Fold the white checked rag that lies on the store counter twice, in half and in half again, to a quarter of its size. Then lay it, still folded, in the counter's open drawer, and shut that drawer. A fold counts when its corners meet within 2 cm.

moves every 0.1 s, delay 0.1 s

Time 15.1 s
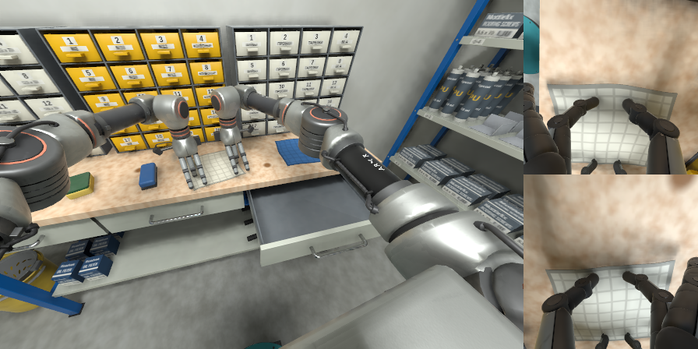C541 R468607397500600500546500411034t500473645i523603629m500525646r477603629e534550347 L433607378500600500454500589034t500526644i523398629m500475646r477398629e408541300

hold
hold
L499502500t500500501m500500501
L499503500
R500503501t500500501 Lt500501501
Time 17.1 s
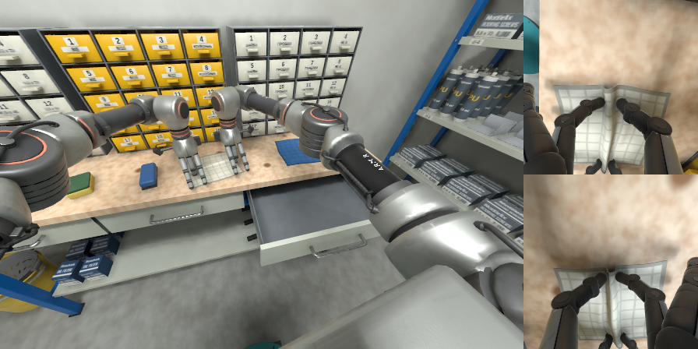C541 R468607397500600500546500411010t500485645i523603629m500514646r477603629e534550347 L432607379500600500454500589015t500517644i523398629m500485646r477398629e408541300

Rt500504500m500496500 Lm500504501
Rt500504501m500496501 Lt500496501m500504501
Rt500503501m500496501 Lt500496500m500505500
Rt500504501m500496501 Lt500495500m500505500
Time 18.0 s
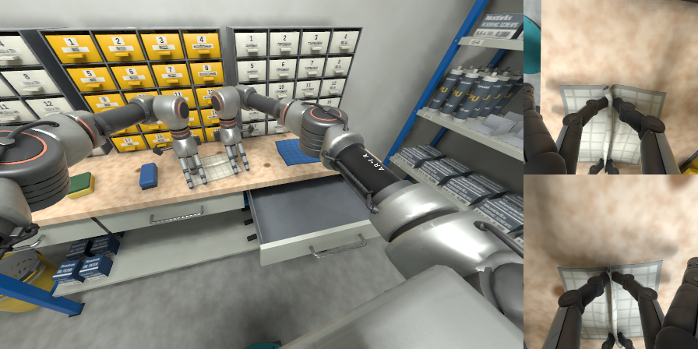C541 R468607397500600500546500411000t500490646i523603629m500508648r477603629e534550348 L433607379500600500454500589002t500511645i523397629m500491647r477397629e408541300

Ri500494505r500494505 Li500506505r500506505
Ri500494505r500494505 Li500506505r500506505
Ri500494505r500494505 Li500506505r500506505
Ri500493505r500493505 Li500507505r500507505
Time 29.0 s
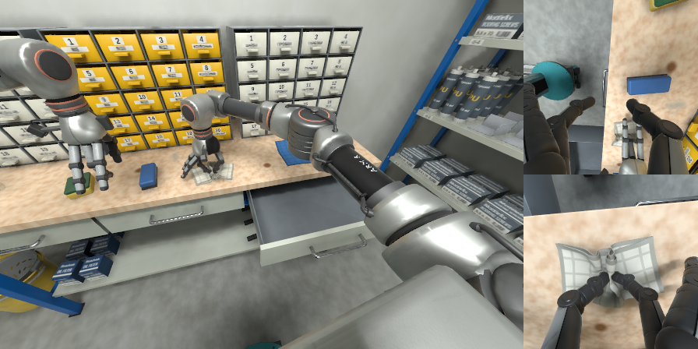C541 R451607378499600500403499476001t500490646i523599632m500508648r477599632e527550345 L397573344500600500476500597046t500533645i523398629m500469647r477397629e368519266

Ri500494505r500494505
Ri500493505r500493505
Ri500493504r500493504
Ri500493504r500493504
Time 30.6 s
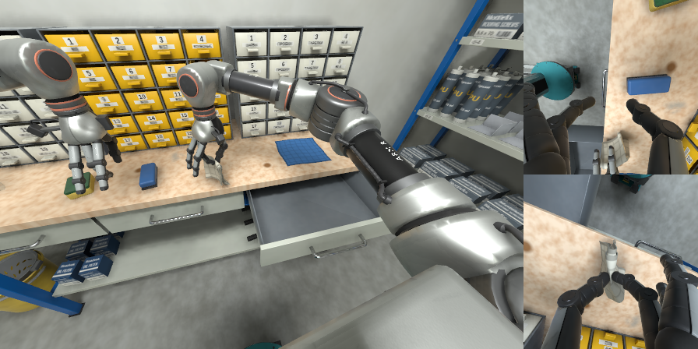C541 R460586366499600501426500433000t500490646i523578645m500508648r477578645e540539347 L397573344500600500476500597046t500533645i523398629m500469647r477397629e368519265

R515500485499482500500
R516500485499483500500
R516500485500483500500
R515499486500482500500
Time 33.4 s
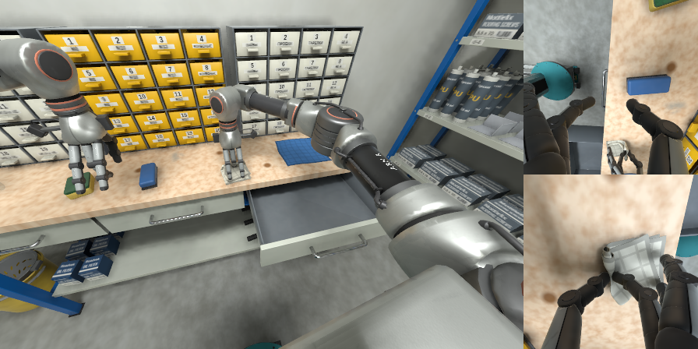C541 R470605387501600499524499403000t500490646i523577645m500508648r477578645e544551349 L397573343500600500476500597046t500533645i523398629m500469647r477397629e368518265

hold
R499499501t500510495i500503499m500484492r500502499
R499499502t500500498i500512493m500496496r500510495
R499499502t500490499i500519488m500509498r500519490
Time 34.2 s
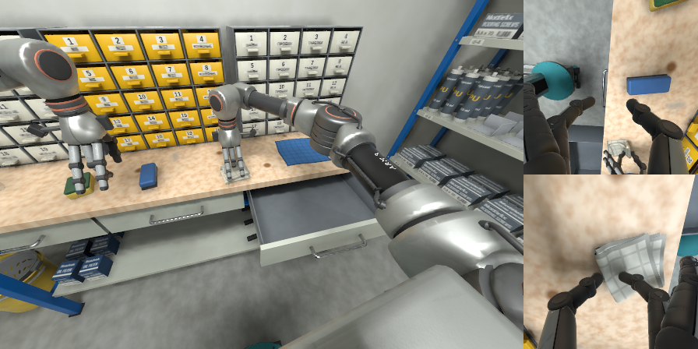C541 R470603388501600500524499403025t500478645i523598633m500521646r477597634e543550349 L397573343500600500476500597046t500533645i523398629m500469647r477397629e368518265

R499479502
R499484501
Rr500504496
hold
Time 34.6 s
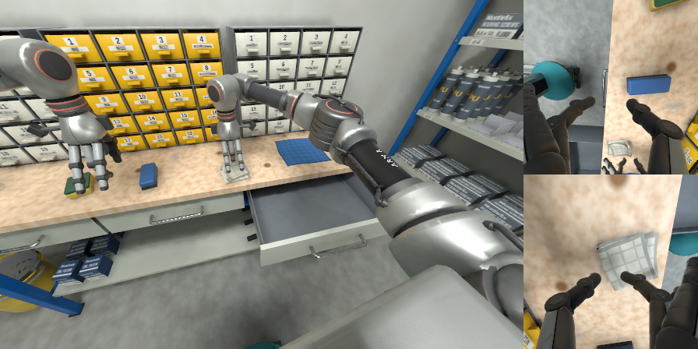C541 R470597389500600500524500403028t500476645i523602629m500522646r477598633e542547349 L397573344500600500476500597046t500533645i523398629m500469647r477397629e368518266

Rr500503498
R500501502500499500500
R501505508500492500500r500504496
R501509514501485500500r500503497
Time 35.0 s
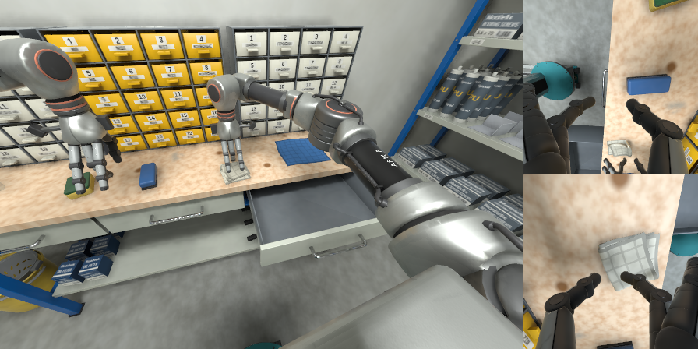C541 R470597389500600500527500404028t500476645i523602629m500522646r477600632e541547348 L397573344500600500476500597046t500533645i523398629m500469647r477397629e368518265

R501512517501482501500
R502513516500483501500
R502513511500490500500
R500511504
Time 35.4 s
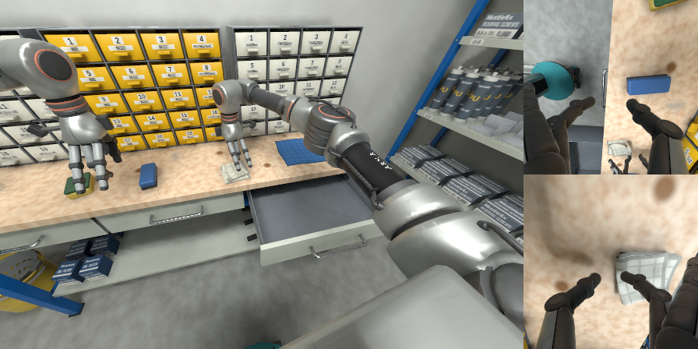C541 R471602396500600500549500413028t500476645i523602629m500522646r477602629e538549348 L397573343500600500476500597046t500533645i523398629m500469647r477397629e368518265

R501508498501499500500
R503505495
R505502493
R505501493
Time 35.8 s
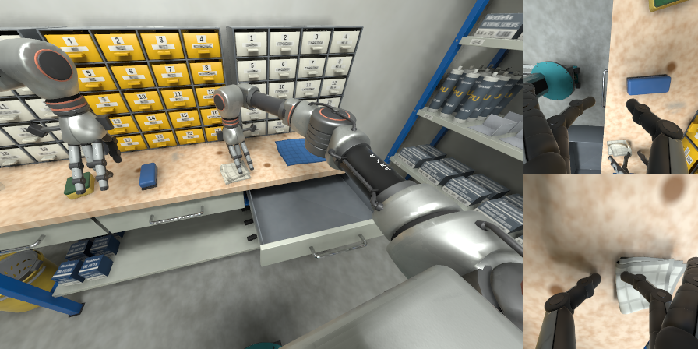C541 R471606395500600501551501414028t500476645i523602629m500522646r477602629e539551348 L397573343500600500476500597046t500533645i523398629m500469647r477397629e368518265

R504501493
R504501493
R503500495
hold
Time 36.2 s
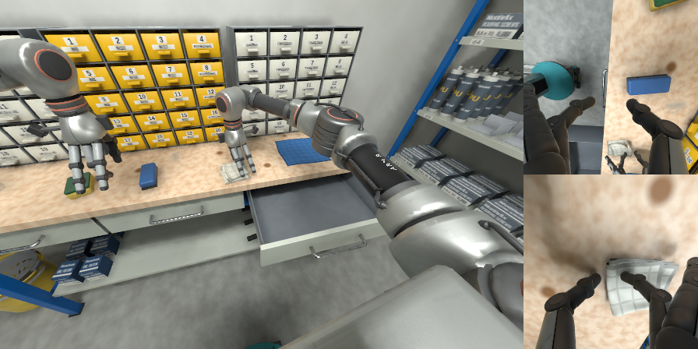C541 R473606392500600501551501414028t500476645i523602629m500522646r477602629e545551349 L397573343500600500476500597046t500533645i523398629m500469647r477397629e368518265

hold
hold
R498495503499500500500
R496491506
R494492509
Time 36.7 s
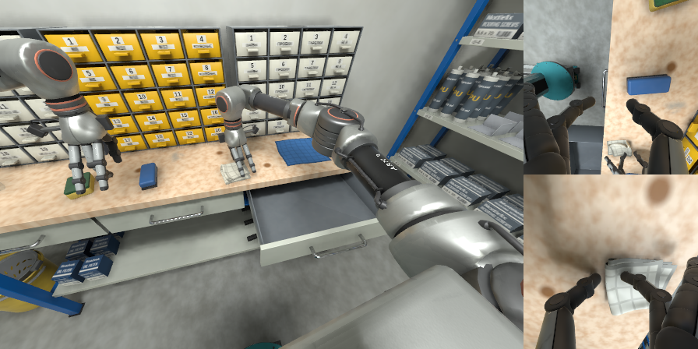C541 R473605393500600500551500414028t500476645i523602629m500522646r477602629e544551349 L397573343500600500476500597046t500533645i523398629m500469647r477397629e368518265

R494496512
R495501510
R497506505
R499508501
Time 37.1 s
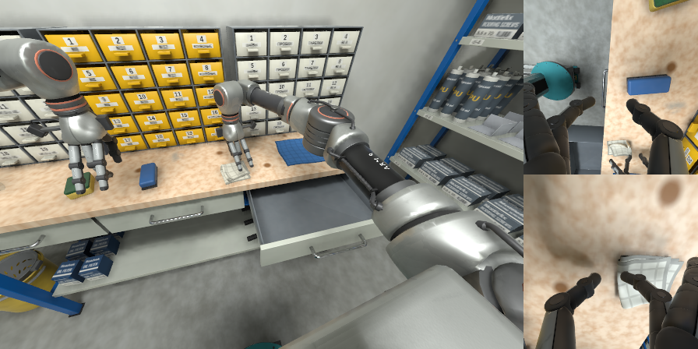C541 R471603397500600499551499414028t500476645i523602629m500522646r477602629e537550348 L397573343500600500476500597046t500533645i523398629m500469647r477397629e368518265

R501508500
R501505499
R501502498
R502500497
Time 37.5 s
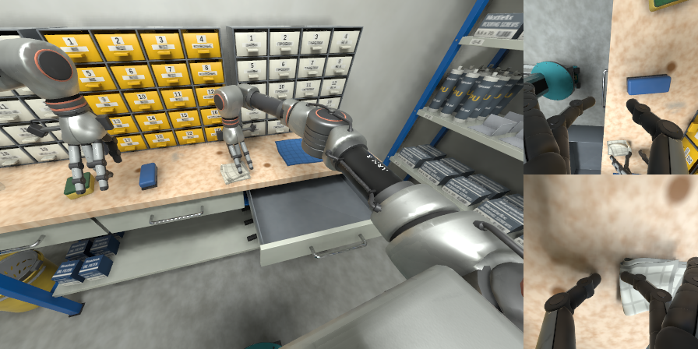C541 R471606397500600500551500414028t500476645i523602629m500522646r477602629e537551348 L397573343500600500476500597046t500533645i523398629m500469647r477397629e368518265

R502500496
R503500495
R503500495
hold
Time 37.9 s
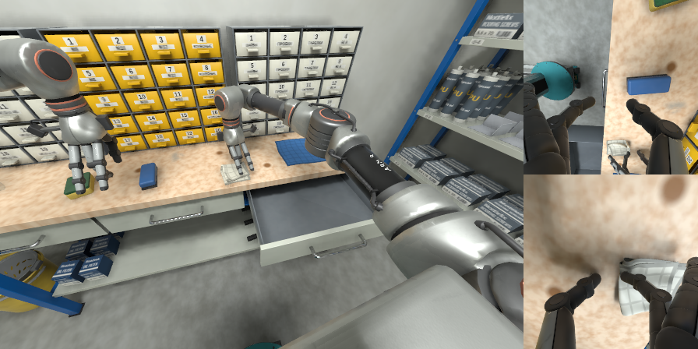C541 R472606395500600500551500414028t500476645i523602629m500522646r477602629e540551348 L397573343500600500476500597046t500533645i523398629m500469647r477397629e368518265

hold
hold
R500493499t500494500m500506500
R502487497500501500500t500488500m500512500
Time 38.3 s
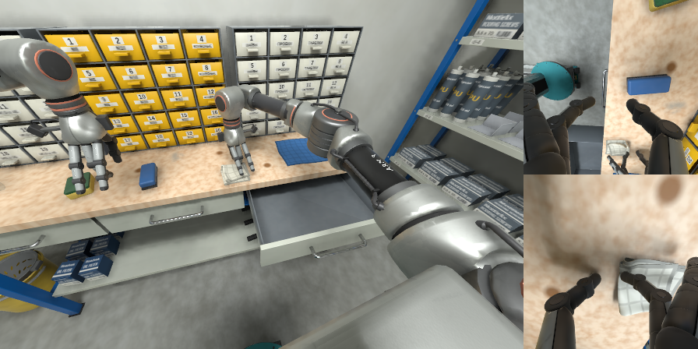C541 R472606395500600500551500414028t500476645i523602629m500522646r477602629e541552349 L397573343500600500476500597046t500533645i523398629m500469647r477397629e368518265

R504489491500503500500t500483500m500517500
R506495485500504500500t500481500m500518500
R508499483500505500500t500482500m500517500
R508500482499505500500
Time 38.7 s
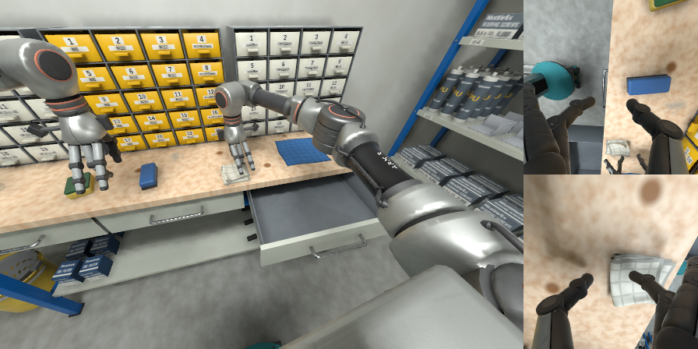C541 R473602391500600500547500412058t500462645i523602629m500538646r477602629e545550349 L397573344500600500476500597046t500533645i523398629m500469647r477397629e368519265

R508499482499505500500
R507499482499505499500
R507499482499505499500
R507500483500505500500
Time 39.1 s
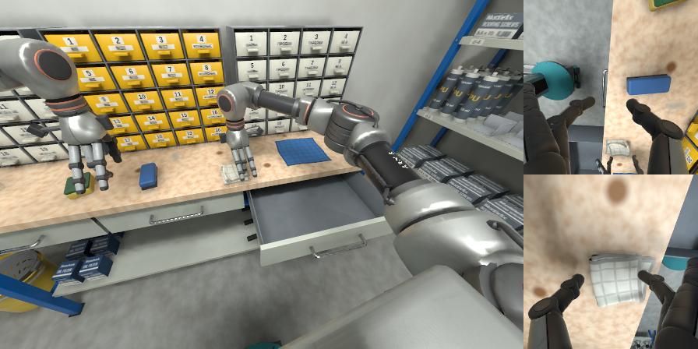C541 R477602382500600500539500408081t500450645i523602629m500549646r477602629e554550350 L397573343500600500476500597046t500533645i523398629m500469647r477397629e368519265

R505500490
hold
hold
hold
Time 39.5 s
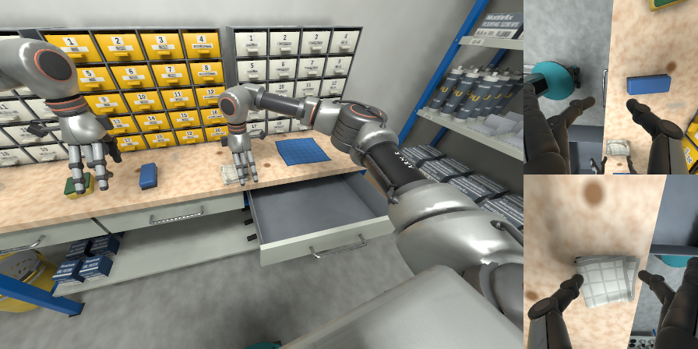C541 R479602378500600501536500407081t500450645i523602629m500549646r477602629e557550350 L397573343500600500476500597046t500533645i523398629m500469647r477397629e368519265

hold
hold
hold
R500502502502500501500t500503500m500496500
R500505504503500502500t500507500i500497503m500491500r500497503
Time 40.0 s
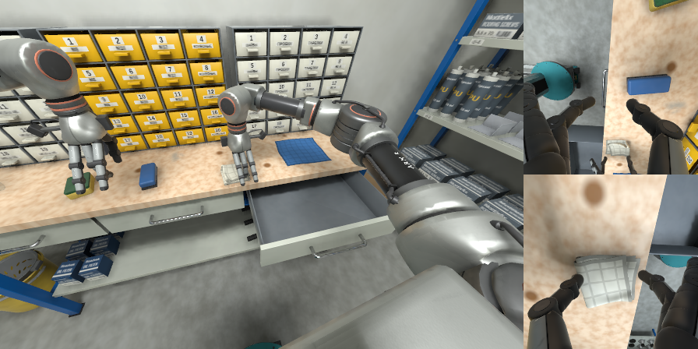C541 R479602378500600501536501407081t500450645i523602629m500549646r477602629e557550350 L397573343500600500476500597046t500533645i523398629m500469647r477397629e368518265

R500507503502500501500t500503500i500499500m500497500r500501500
R500509501t500499500i500500499m500501500
R499508500t500498500
R500506500i500504496
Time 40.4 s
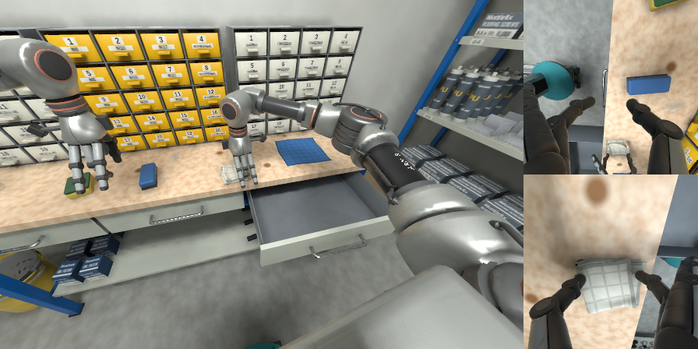C541 R479605379499600503536503407074t500453645i523599632m500545646r477602630e558551350 L397573343500600500476500597046t500533645i523398629m500469647r477397629e368518265

Ri500504496
hold
R500500500
hold
Ri500504496
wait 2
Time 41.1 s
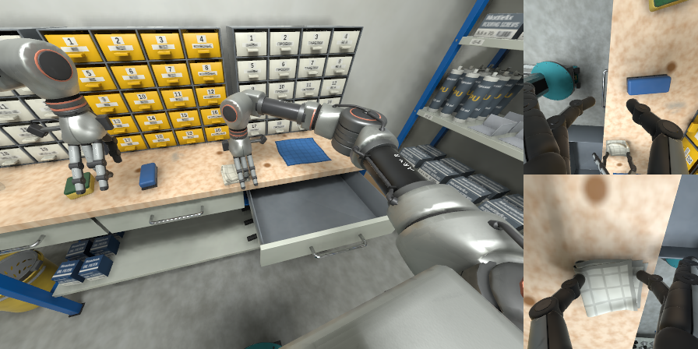C541 R479606379499600503536503407076t500452645i523598633m500546646r477601630e558552350 L397573343500600500476500597046t500533645i523398629m500469647r477397629e368518265

R500500500501499501500i500504496
R500501500502499501500m500501501
hold
hold
Ri500504496
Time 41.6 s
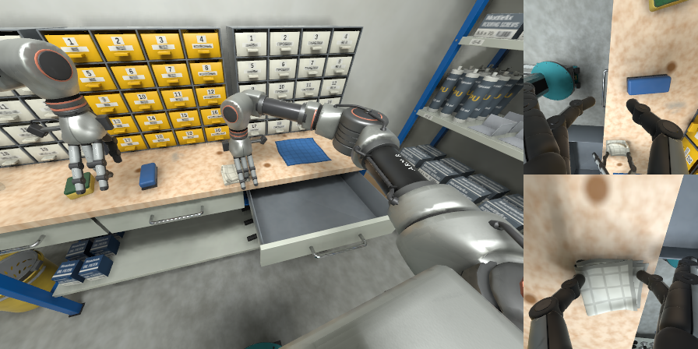C541 R479606379498600505537505407076t500452645i523598633m500546647r477601630e559552350 L397573344500600500476500597046t500533645i523398629m500469647r477397629e368519266

Rm500501500
Rt500510500i500502498
hold
Rt500510500
Rt500508500
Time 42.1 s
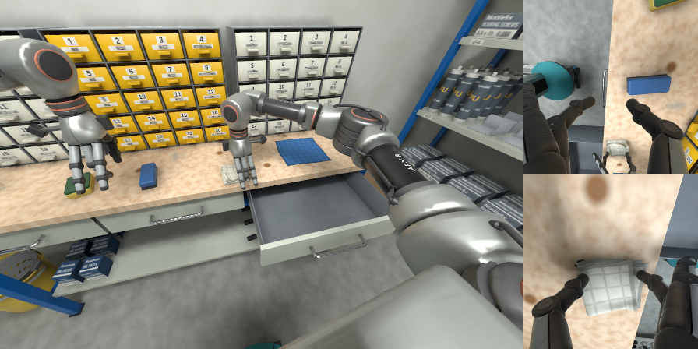C541 R479606379498600505537505407069t500459645i523596634m500546647r477601630e559552350 L397573344500600500476500597046t500533645i523398629m500469647r477397629e368519265

hold
hold
hold
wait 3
R500497499t500488500i500506495m500498500
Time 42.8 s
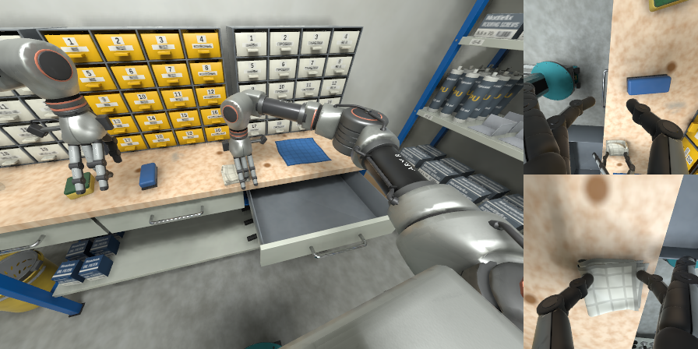C541 R479606379498600505537505407063t500465645i523596635m500546647r477601630e559552350 L397573344500600500476500597046t500533645i523398629m500469647r477397629e368518265

R501494499t500486500m500501500
R502493499500498500500t500487500i500507494
R504494500500497500500i500503497m500502500
R505497500500496500500
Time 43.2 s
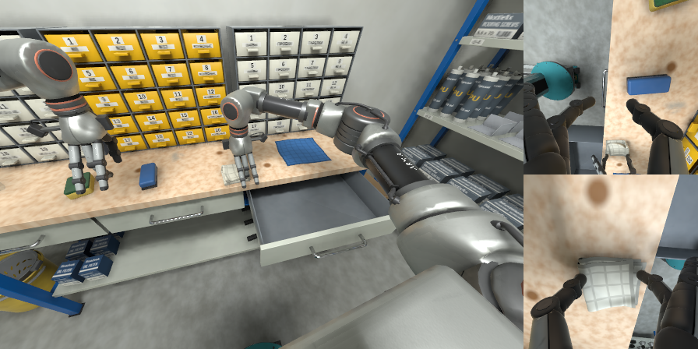C541 R479604379498600505539505408076t500453645i523602630m500547647r477601630e559551350 L397573343500600500476500597046t500533645i523398629m500469647r477397629e368518265

R505500500500496499500
hold
R500502500
hold
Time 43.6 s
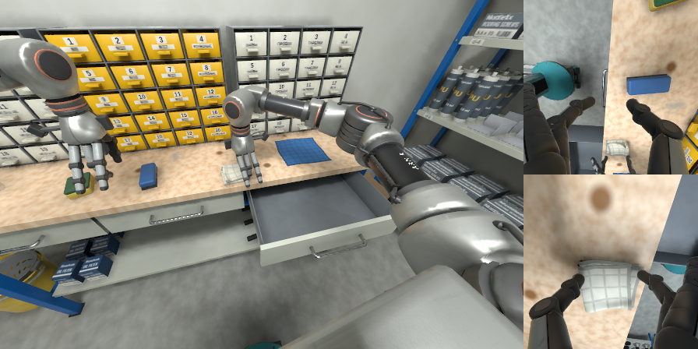C541 R481604379498600505543505410078t500451645i523602629m500547647r477601630e561551350 L397573343500600500476500597046t500533645i523398629m500469647r477397629e368518265

hold
hold
R501503499499499501500
R501507498
R501507499
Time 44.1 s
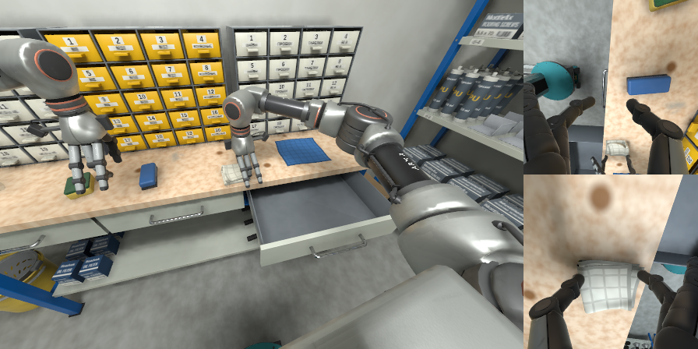C541 R481604379498600504543505410079t500451645i523602629m500547647r477601630e561551350 L397573344500600500476500597046t500533645i523398629m500469647r477397629e368518265

R500504500
R500502500
hold
hold
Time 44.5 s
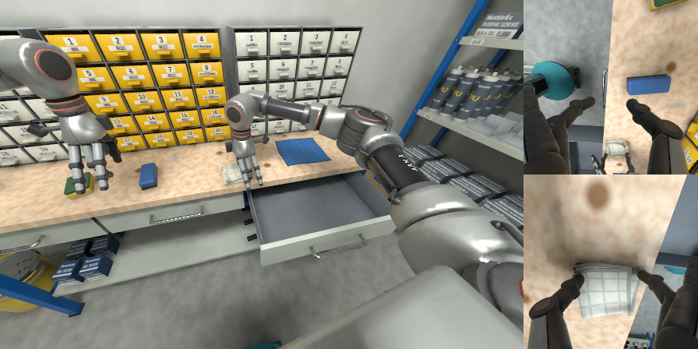C541 R481606378498600504543504410079t500451645i523602629m500547647r477601630e561552350 L397573344500600500476500597046t500533645i523398629m500469647r477397629e368518266

Rt500511500
hold
Rt500511500
Rt500508500
hold
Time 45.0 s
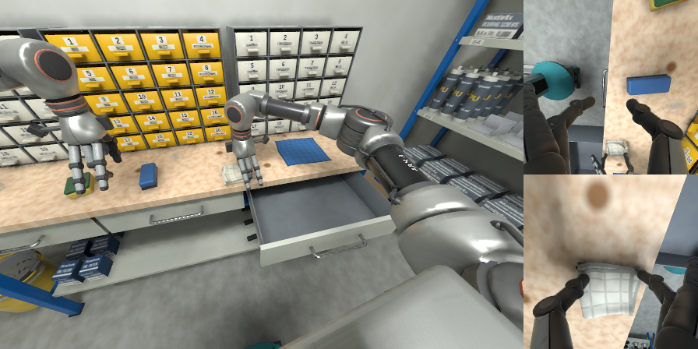C541 R481606378498600504543504410070t500460645i523602629m500548647r477601630e561552350 L397573343500600500476500597046t500533645i523398629m500469647r477397629e368519265

hold
hold
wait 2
R500496500t500503500m500497500
R500492500t500509500m500492500
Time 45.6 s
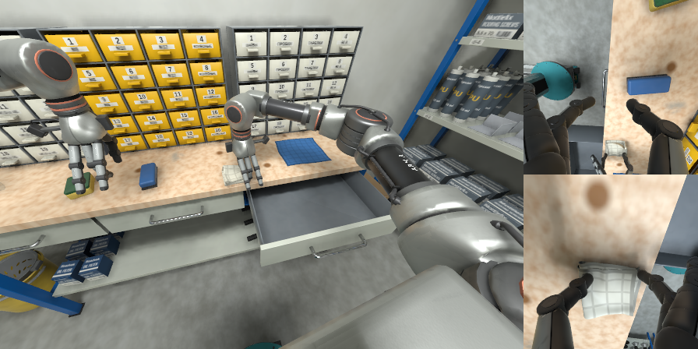C541 R481606378498600504543504410065t500465645i523602629m500548647r477601630e561552350 L397573343500600500476500597046t500533645i523398629m500469647r477397629e368518265

R499489502t500511500m500488500
R498488504t500506499m500488500
R495491505500501500500t500506499m500488500
R492494505499503499500m500488500
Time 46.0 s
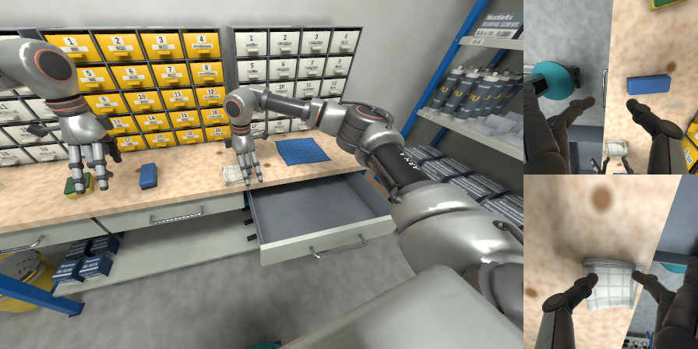C541 R481602379498600504543504410047t500473645i523602629m500537647r477601630e561550350 L397573343500600500476500597046t500533645i523398629m500469647r477397629e368518265

R490497505499503499500t500503500m500488500
R489499504499503499500t500504499i500499501m500496499r500501499
R489499504499504500500t500501500i500501500m500498500
R488499505500504500500m500498500
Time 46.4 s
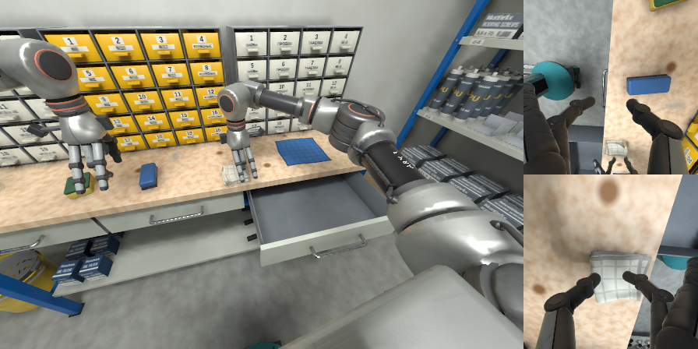C541 R477600381499600502539502408031t500476645i523602629m500525647r477601631e555549350 L397573343500600500476500597046t500533645i523398629m500469647r477397629e368518265

R489499505500504499500t500503499i500498502m500492498r500501499
R488499504499504499500t500499500i500499500m500498500r500502498
R488500505499504500500t500502500m500497500
R490500505500504500500t500498501i500502498m500501501r500503497
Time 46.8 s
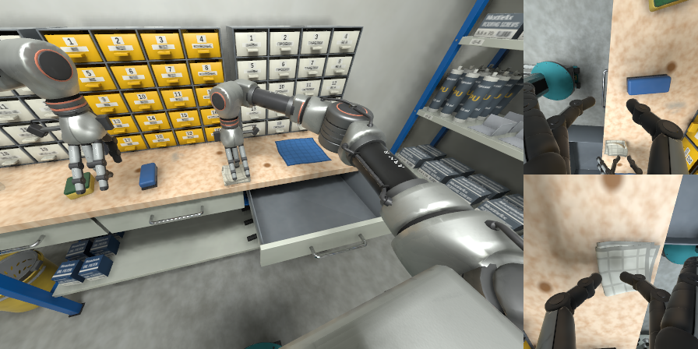C541 R472600383500600501534501406025t500478644i523601631m500521645r477600631e547549349 L397573343500600500476500597046t500533645i523398629m500469647r477397629e368518265

R494500502500502500500t500499501i500502498
hold
Rm500501500
R500500500r500504497
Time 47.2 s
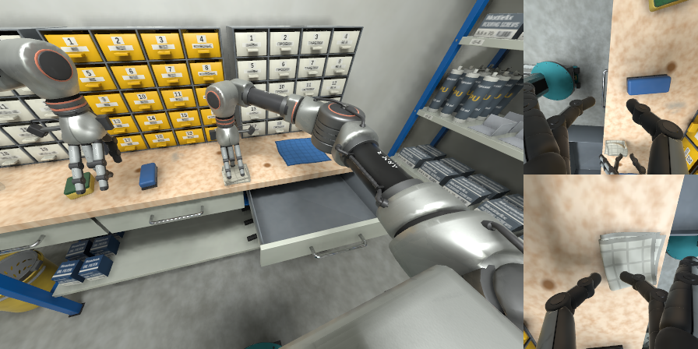C541 R469600384500600500530500405027t500477645i523598633m500521646r477600631e544549349 L397573344500600500476500597046t500533645i523398629m500469647r477397629e368518265

R500500500t500497500i500503498m500503500
R505500497501499500500t500492500m500508500r500502498
R510500494501498500500t500487500i500504496m500513500
R513500493501497500500t500483500m500517500
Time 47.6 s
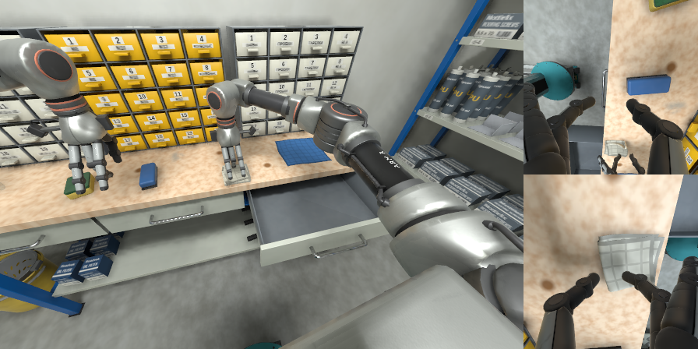C541 R470600384500600501531501405036t500473645i523600631m500526646r477603629e545549349 L397573343500600500476500597046t500533645i523398629m500469647r477397629e368518265

R512501493501497501500t500481500m500518500
R512501493500497501500t500481500m500518500
R512501493500497500500
R512501493501497500500
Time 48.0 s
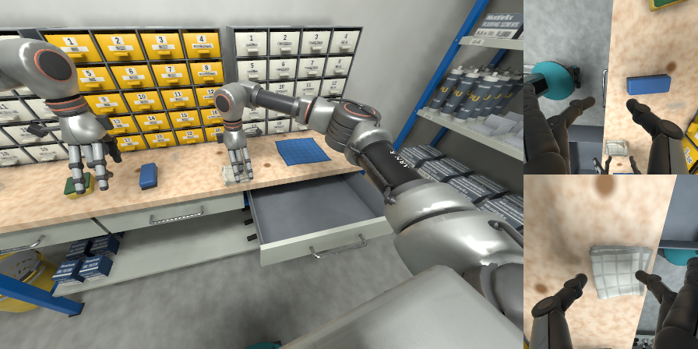C541 R476600380499600502536503407076t500453646i523602629m500547647r477603629e553549350 L397573343500600500476500597046t500533645i523398629m500469647r477397629e368518265

R512501493501498500500
R511502494500498500500
R509503495500498500500
R505505497
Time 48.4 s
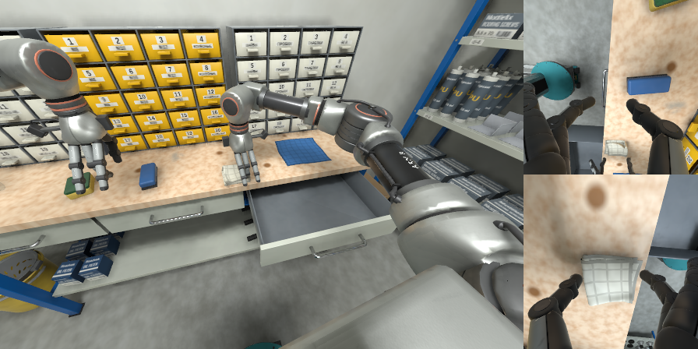C541 R481601378498600504539504408085t500448645i523602629m500551647r477603629e560549350 L397573344500600500476500597046t500533645i523398629m500469647r477397629e368519265

R502507499500499500500
R500505500
R500502500
hold
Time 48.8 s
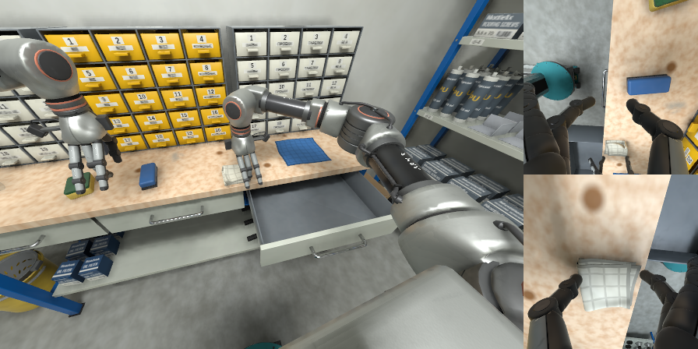C541 R482603377498600504540504409086t500447645i523602629m500551647r477603629e562551350 L397573343500600500476500597046t500533645i523398629m500469647r477397629e368518265

hold
R500505500
R500510500
R500509500
R500505500
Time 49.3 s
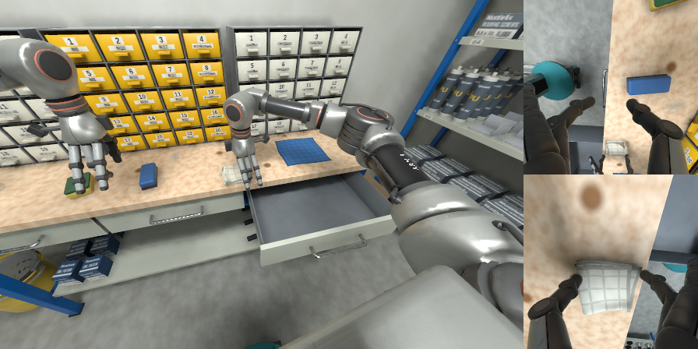C541 R482605377498600504540504409086t500447645i523602629m500551647r477603629e562552350 L397573344500600500476500597046t500533645i523398629m500469647r477397629e368518265

R500502500
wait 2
R500501500
R500501500501500501500
Rm500501500e501497500
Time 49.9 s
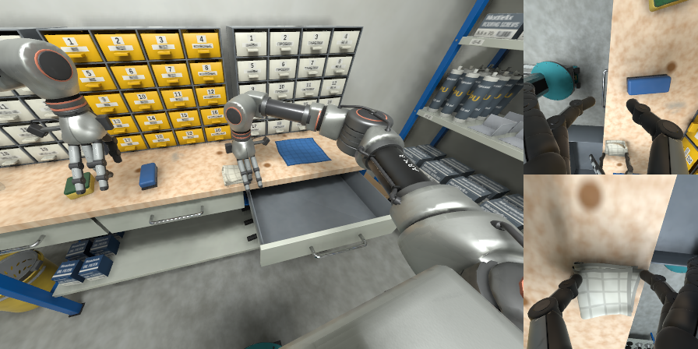C541 R482607377498600504540504409086t500447645i523602629m500551647r477603629e562552350 L397573343500600500476500597046t500533645i523398629m500469647r477397629e368518265

hold
hold
hold
Rt500507500
Rt500509501
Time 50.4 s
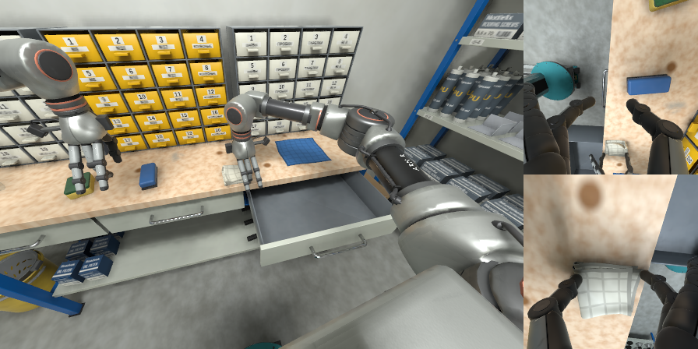C541 R482607377498600504540505409086t500448645i523602629m500551646r477603629e562552350 L397573344500600500476500597046t500533645i523398629m500469647r477397629e368519265

Rt500509500
Rt500509500
Rt500508500
Rt500507500
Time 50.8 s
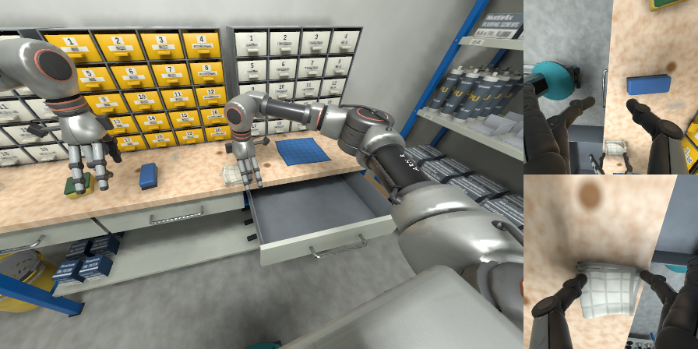C541 R482607377498600504540505409077t500456646i523602629m500551646r477603629e562552350 L397573344500600500476500597046t500533645i523398629m500469647r477397629e368519265

Rt500506499
R500502500500501500500
hold
hold
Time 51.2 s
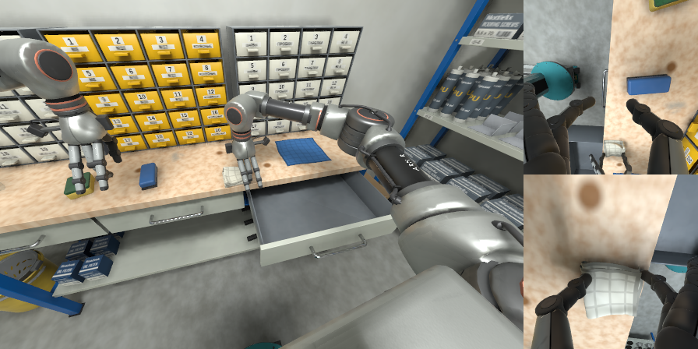C541 R482607377498600504540505408070t500463645i523602629m500551646r477603629e562552350 L397573344500600500476500597046t500533645i523398629m500469647r477397629e368518265

hold
R499501501499500499500t500488500m500495500
R499500501496499498500t500485500m500497500
R500499501495499498500
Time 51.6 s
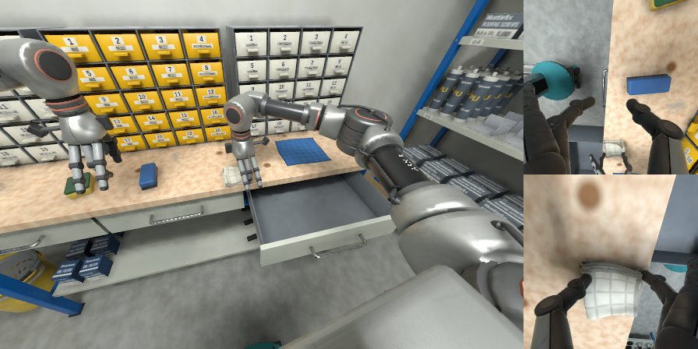C541 R481607377499600502540502408072t500460645i523602629m500549646r477603629e561552350 L397573344500600500476500597046t500533645i523398629m500469647r477397629e368518265

R501499501496500498500t500491500m500501500
R502500502t500494500
R503500503499500500500t500495500
R504500503
